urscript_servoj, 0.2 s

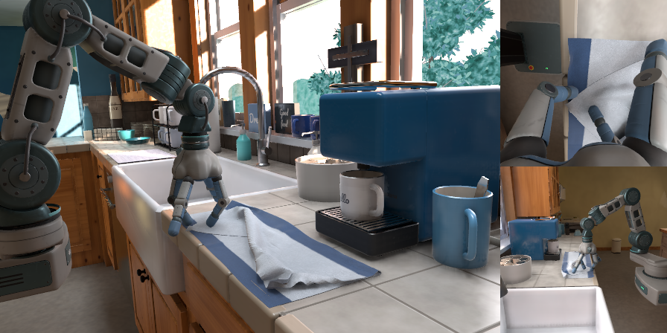R joints 71 -81 12 116 -2 53 54, 443 -90 19, -2 2 -100, 74 -67 -3, 33, tips 0 -26 158, 124 0 138, 0 26 157, -124 0 138. Torso joints 586. Camera 174 -940 285, 42 89 -17, 90 -43 -5
servoj([1.2331, -1.4062, 0.2078, 2.0188, -0.0395, 0.9276, 0.9358])
rq_move(202)
set_thumb([0.000, -0.026, 0.158])
set_index([0.124, 0.000, 0.138])
set_middle([0.000, 0.026, 0.157])
set_ring([-0.124, 0.000, 0.138])
set_torso([0.586])

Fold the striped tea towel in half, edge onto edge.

servoj([1.2327, -1.3976, 0.2149, 2.0129, -0.0423, 0.9290, 0.9297])
rq_move(218)
set_thumb([0.000, -0.021, 0.158])
set_middle([0.000, 0.022, 0.157])
